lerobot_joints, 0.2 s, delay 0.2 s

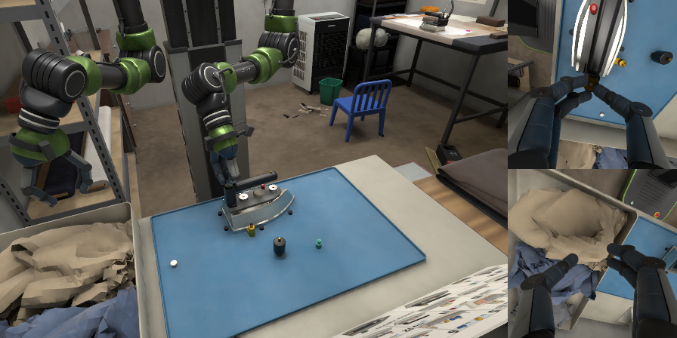R joints 27 -10 121 -23 -78 -145, 381 -424 1023, 0 0 -100, -44 90 0, 41, tips 0 -30 145, 12 29 147, -12 29 146. L joints -54 2 96 -36 -80 -115, 382 -84 947, 0 0 -100, 98 19 0, 4, tips 0 10 141, 12 -15 145, -12 -7 143. Torso joints 794. Base. Camera 975 -219 1419, -76 26 -59, 36 93 -4
{"right_j1.pos": 27.2, "right_j2.pos": -10.5, "right_j3.pos": 121.4, "right_j4.pos": -23.0, "right_j5.pos": -77.9, "right_j6.pos": -145.3, "right_grip.pos": 33, "right_thumb_x.pos": 0.0, "right_thumb_y.pos": -29.6, "right_thumb_z.pos": 145.4, "right_index_x.pos": 11.5, "right_index_y.pos": 29.0, "right_index_z.pos": 146.7, "right_middle_x.pos": -11.5, "right_middle_y.pos": 28.6, "right_middle_z.pos": 146.2, "left_j1.pos": -53.8, "left_j2.pos": 1.5, "left_j3.pos": 96.2, "left_j4.pos": -36.3, "left_j5.pos": -80.0, "left_j6.pos": -114.7, "left_grip.pos": 3, "left_thumb_x.pos": 0.0, "left_thumb_y.pos": 9.9, "left_thumb_z.pos": 141.4, "left_index_x.pos": 11.5, "left_index_y.pos": -15.0, "left_index_z.pos": 144.7, "left_middle_x.pos": -11.5, "left_middle_y.pos": -7.1, "left_middle_z.pos": 143.4, "t1.pos": 793.6, "forward.pos": 0.0, "left.pos": 0.0, "turn_left.pos": 0.0}

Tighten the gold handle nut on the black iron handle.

{"right_j1.pos": 27.2, "right_j2.pos": -10.4, "right_j3.pos": 121.4, "right_j4.pos": -23.0, "right_j5.pos": -78.0, "right_j6.pos": -145.3, "right_grip.pos": 33, "right_thumb_x.pos": 0.0, "right_thumb_y.pos": -29.8, "right_thumb_z.pos": 145.4, "right_index_x.pos": 11.5, "right_index_y.pos": 29.3, "right_index_z.pos": 146.8, "right_middle_x.pos": -11.5, "right_middle_y.pos": 28.3, "right_middle_z.pos": 146.1, "left_j1.pos": -53.8, "left_j2.pos": 1.6, "left_j3.pos": 96.1, "left_j4.pos": -36.1, "left_j5.pos": -80.0, "left_j6.pos": -114.9, "left_grip.pos": 0, "left_thumb_x.pos": 0.0, "left_thumb_y.pos": -5.1, "left_thumb_z.pos": 134.4, "left_index_x.pos": 11.5, "left_index_y.pos": 1.4, "left_index_z.pos": 138.9, "left_middle_x.pos": -11.5, "left_middle_y.pos": 2.9, "left_middle_z.pos": 138.4, "t1.pos": 793.3, "forward.pos": 0.0, "left.pos": 0.1, "turn_left.pos": 0.0}
